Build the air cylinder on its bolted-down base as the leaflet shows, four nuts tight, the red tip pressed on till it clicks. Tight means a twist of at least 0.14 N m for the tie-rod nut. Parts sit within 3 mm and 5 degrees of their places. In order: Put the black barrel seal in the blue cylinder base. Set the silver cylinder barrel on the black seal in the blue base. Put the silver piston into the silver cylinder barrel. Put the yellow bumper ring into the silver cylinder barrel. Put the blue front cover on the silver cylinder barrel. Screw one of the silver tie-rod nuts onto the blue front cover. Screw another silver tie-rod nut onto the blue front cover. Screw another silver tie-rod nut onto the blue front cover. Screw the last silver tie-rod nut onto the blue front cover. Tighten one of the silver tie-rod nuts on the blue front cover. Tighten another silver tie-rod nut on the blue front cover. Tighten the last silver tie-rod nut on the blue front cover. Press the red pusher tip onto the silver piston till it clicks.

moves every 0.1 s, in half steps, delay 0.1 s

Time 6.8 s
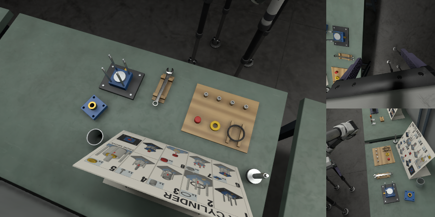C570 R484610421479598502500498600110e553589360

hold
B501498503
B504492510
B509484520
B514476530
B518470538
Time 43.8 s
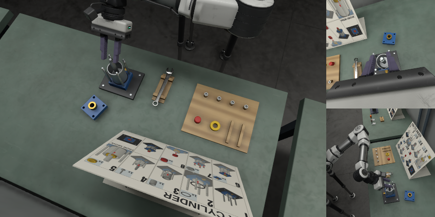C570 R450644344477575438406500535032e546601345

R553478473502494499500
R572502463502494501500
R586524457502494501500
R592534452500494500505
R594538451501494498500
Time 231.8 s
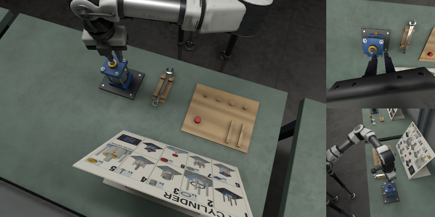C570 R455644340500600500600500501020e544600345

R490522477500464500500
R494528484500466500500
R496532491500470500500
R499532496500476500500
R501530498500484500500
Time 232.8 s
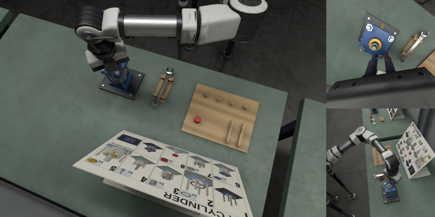C570 R454656337499600500595501533020e544604344

hold
R500500500500500500480
hold
hold
hold
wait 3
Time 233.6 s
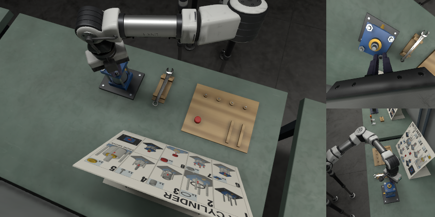C570 R454656337499600500595500533012e544604344

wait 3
R500500500500524500500
R500500500500548500500
R500500500500558500500
R500500500500558500500
R500500500500558500500
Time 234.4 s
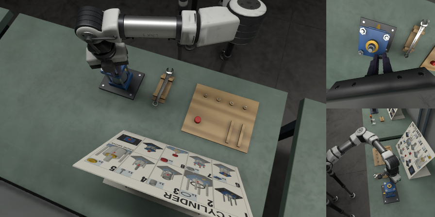C570 R454656337500600501600500502012e544606343

R500500500500556500500
R500500500500556500500
R500500500500554500500
R500500500500536500500
hold
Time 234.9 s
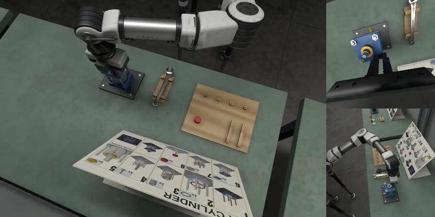C570 R454656337500600501590500456012e543609343

hold
hold
R500500500500502500515
R500500500500502500508
hold
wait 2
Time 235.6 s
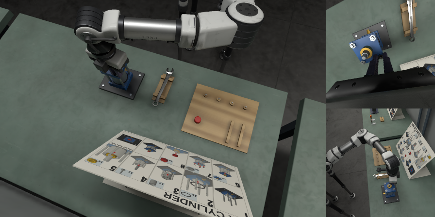C570 R454656337500600501589500454020e543609343

hold
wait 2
R500490500
R500480500
R499466502500494500500
R499460502500488500500
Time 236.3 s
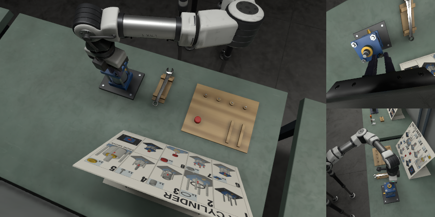C570 R454653337500600501589500453020e543608343

R497460505500478500500
R495466511500470500500
R490480520500466500500
R489490526500464500500
R485498531500462500500
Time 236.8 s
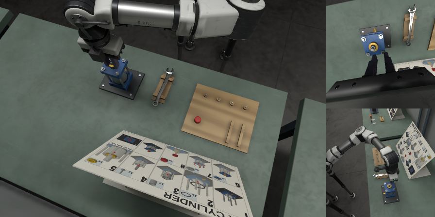C570 R452645340500600501597500475020e542602345

R485500533500460500500
R484502535500460500500
R485502533500462500500
R485502533500462500500
R485502533500462500500
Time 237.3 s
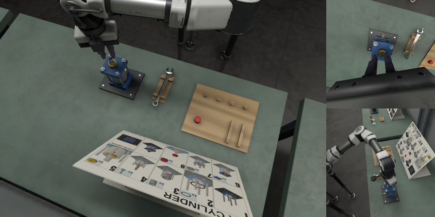C570 R448645349500600500599500514020e538598346

R488508528500462500500
R492514521500462500500
R494524513500464500500
R496528507500466500500
R498530501499472502500
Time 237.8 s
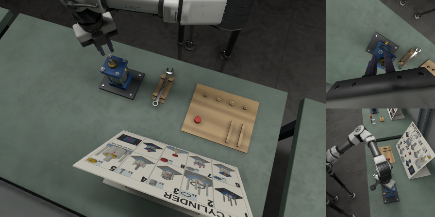C570 R446650354500600500589500545020e536596347

R500528500501480502500
R500526500502490501500
R500520500500496500500
R500514500
R500508500
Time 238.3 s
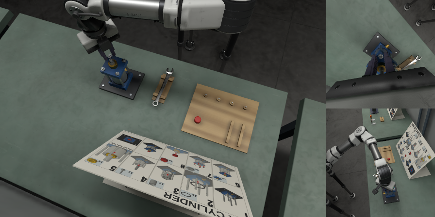C570 R446655354499600500584500554020e536598346

hold
hold
R500500500500500500480
hold
hold
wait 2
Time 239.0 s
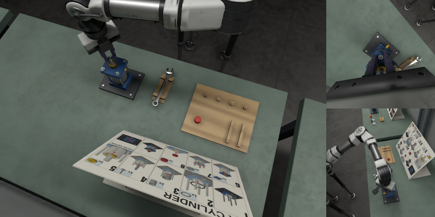C570 R446656354499600500584501554018e536599346

hold
hold
hold
R500500500500520500500
R500500500500536500500
R500500500500530500500
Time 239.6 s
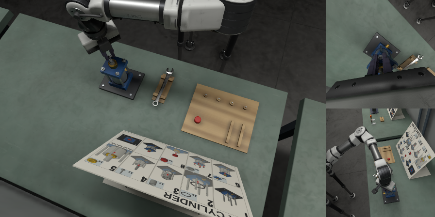C570 R446656354499600500590500544012e536600346

hold
hold
R500500500500504500514
R500500500500504500508
R500500500500502500500
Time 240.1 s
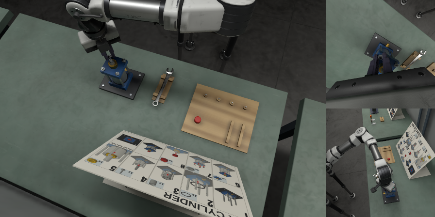C570 R446656354500600500592500539012e536600345

hold
hold
hold
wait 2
R500490500
R498478499500496500500
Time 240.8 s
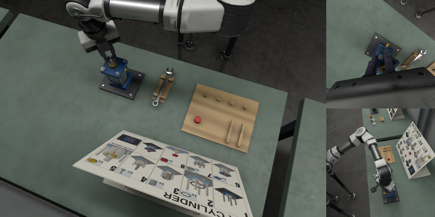C570 R446655354500600500592500538020e536600345

R497460495500486500500
R496448491500474500500
R493440480500456500500e492478508
R487444470500440500500e486490505
R484458460500428500500e481488507
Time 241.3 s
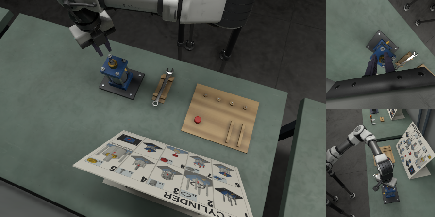C570 R445644351499600500581500559020e535595347

R483474456500422500500
R485496463500418500500
R489518472500418500500e490508497
R494542482500422500500e497530487
R498556491500428500500e501530488
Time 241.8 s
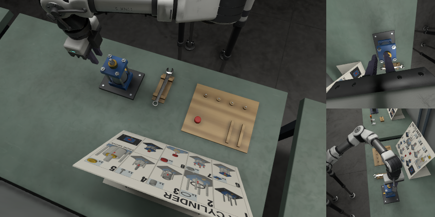C570 R441643342499600501516499599020e531595348

R501558498498442499500
R500548500498456501500
R500536500499474502500
R500524500
R500516500500498500500
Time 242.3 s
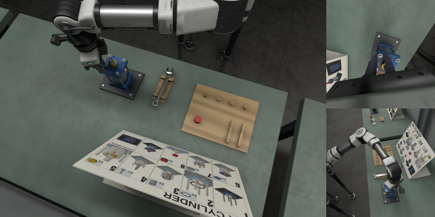C570 R441655342499600500482500598020e532599346

R500508500500500500480
R500504500
R500500500500500500500
hold
hold
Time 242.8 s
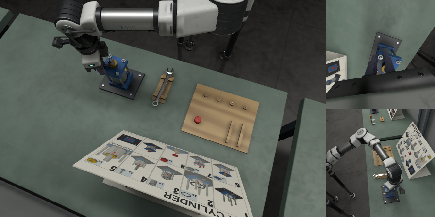C570 R441656341499600500482500598013e532599346

hold
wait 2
R500500500500520500500
R500500500500536500500
R500500500500530500500
hold
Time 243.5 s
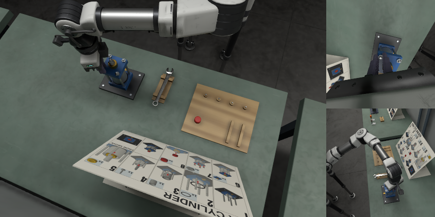C570 R441656341499600500494500600012e532600346

hold
hold
R500500500500502500514
R500500500500502500507
hold
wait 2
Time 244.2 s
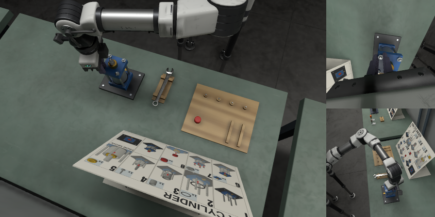C570 R441656341499600500499500600019e532600346

hold
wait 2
R500490500
R500478500500500500504
R500458500
R501440502
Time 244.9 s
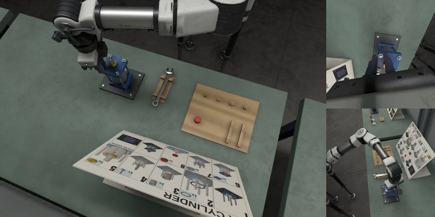C570 R441652341499600500500500600019e532599346

R509430505500498500500
R522432510500494500500
R543448518501494498500
R559470526501494498500
R565502528500494500500e561516489
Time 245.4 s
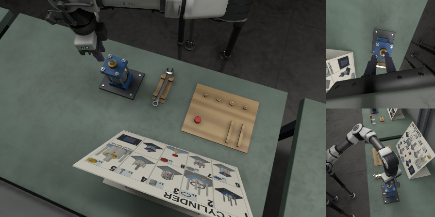C570 R449637345499600500496500600023e539591349

R559528526500494500503e557540482
R540554519502494501500e542542484
R524566511501494498500
R509564505501496498500
R504554501500498500503
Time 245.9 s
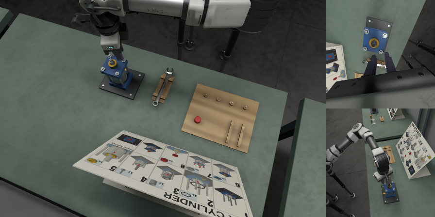C570 R458649349500600500491500600026e549599346

R500540500500498500495
R500524500
R498512499
R500506500500500500505
R500504500
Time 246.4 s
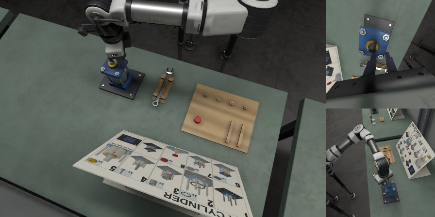C570 R458656349500600500490500600022e549602345

hold
hold
R500500500500500500479
hold
hold
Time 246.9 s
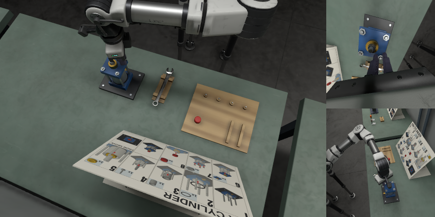C570 R458656349500600500490500600012e549602345

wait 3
R500500500500520500500
R500500500500538500500
R500500500500532500500
hold
hold
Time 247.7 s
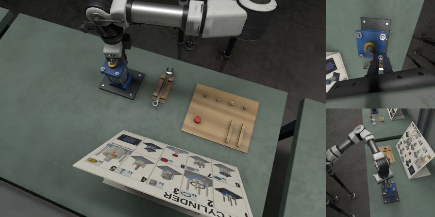C570 R458656349500600500506500600012e549603344

R500500500500502500514
R500500500500502500507
hold
hold
hold
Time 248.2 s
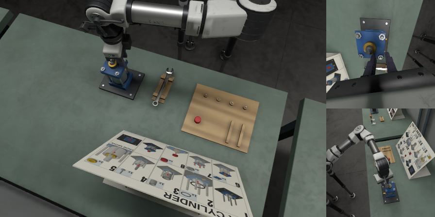C570 R458656349500600500508500600026e549603344

hold
hold
hold
R500490500
R500478500499498502505
R502460499501494504500
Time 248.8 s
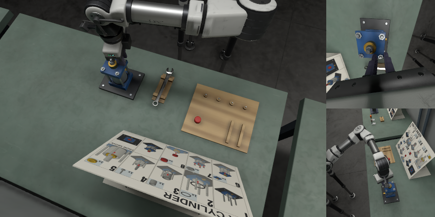C570 R458654349499600500508500600019e549602345

R508450494500486506512
R519454484499474512500
R533470476498466516507
R554496463497458520500
R569520452496454522503
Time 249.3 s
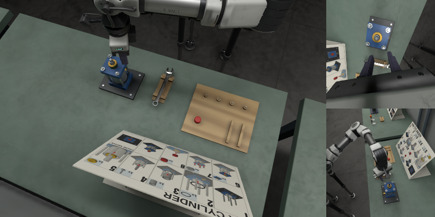C570 R465645344488599497484501599038e562600348

R577536446494454521500
R580540443492454521504
R582540441490454520500
R584540442490454520500e602542546
R584540442487454519500
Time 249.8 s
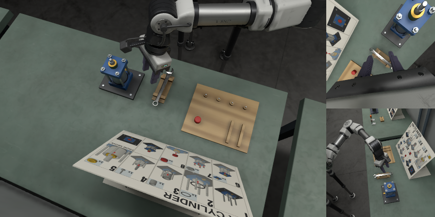C570 R484654331475595483448501586045e585606355

R584542440485452517500
R584540440483452516500
R584540440483454516500
R586540440482454514500
R584542442480454511500
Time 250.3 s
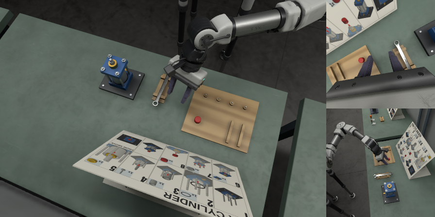C570 R508666314473586457415500553045e609617371

R576540448483458510500
R563538457485464508500
R545530471488474505500
R526522482491484502500
R513510491496492501500
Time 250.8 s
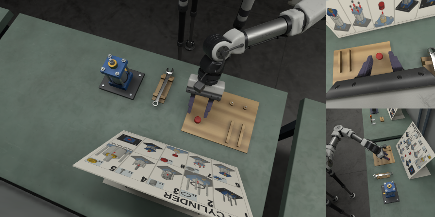C570 R522674305482579441404499528045e615625377

hold
hold
hold
R498504499
R499510498501500498500
R498518493
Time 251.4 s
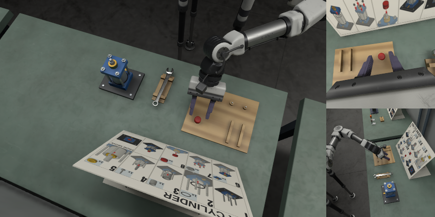C570 R523675304483578440404499526045e615626378

R498524493
R498528491
R498530491
R498526491
R498518493
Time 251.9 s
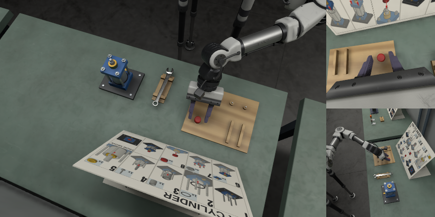C570 R522682302483578440404500526045e614631376

R499512498
R501506498
hold
R500500500
R500500500501500498460
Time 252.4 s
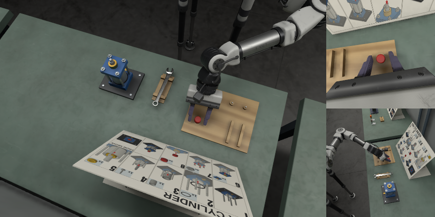C570 R522684301483578440404500526045e613632375

R500500500501500498460
R500500500500500500460
hold
R500500500500500500465
hold
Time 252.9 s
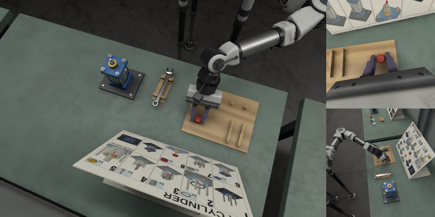C570 R522684301484578440404500526023e613632375

hold
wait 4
R498494499
R496484501
R485472508
R473464517500502500500
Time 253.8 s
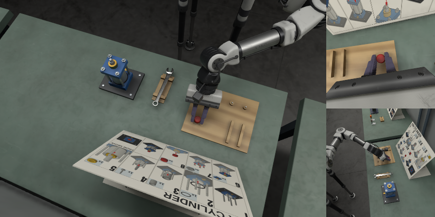C570 R522682301484579440403500526023e613630374

R452456531
R436452539500502500500
R422450545500502500500
R417452548500504500500
R414452551
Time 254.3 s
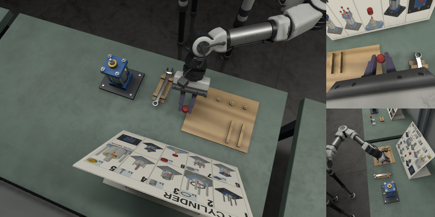C570 R506670310483578440404500528023e603623365

R414452549500502500500e429458448
R414452549500502500500e422456450
R414450549500504500500
R414450551
R414452549500504500500
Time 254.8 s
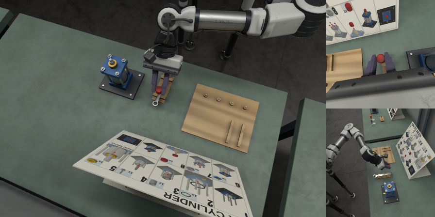C570 R486659322481578441405500530023e588615354

R414452549
R414452549500504500500
R414452551
R416458550
R426468544499502502500
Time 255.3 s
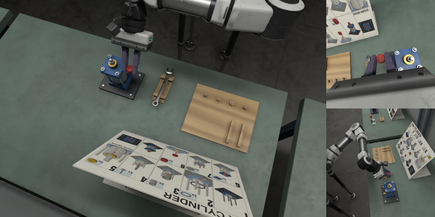C570 R462645336480579441406500533023e558603346

R437480535499504502500
R456494525
R473502516
R488504507
hold
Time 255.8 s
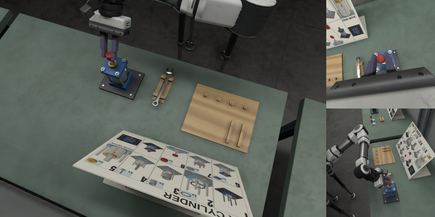C570 R449642344478578442406500534023e546601345

hold
hold
R500502500
R500506500
R500510500502502499500
R500512500
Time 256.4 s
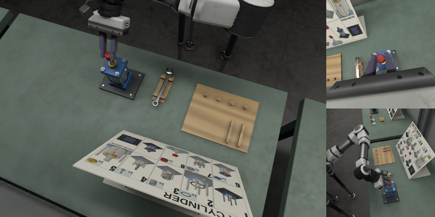C570 R449643344478578442406500535023e546601345

R500512500
R500514500
R500514500
R500514500
R500516500
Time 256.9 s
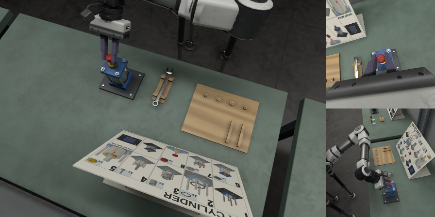C570 R449646344478579443406500535023e546603345

R500518500
R502518501
R502518499
R501520498
hold
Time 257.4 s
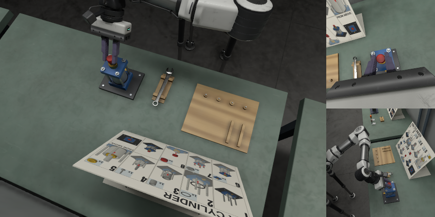C570 R449648344477578442407499536023e546604344

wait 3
R502510499
R502508499
R500504500
R500502500
hold
hold
R502500499500500500517
